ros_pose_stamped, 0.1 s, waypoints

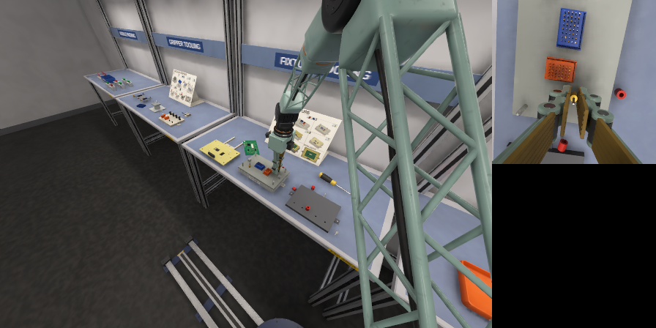R 727 378 934, -1 0 -100, 97 -26 -1, 11. Camera 55 246 1590, 66 32 -68, 43 -90 0
pose: {position: {x: 0.7272, y: 0.3784, z: 0.9338}, orientation: {x: -0.793, y: -0.610, z: 0.004, w: 0.001}}
gripper: {position: 0.0114}

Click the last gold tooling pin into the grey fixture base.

pose: {position: {x: 0.7273, y: 0.3780, z: 0.9198}, orientation: {x: -0.793, y: -0.609, z: -0.001, w: 0.000}}
gripper: {position: 0.0005}
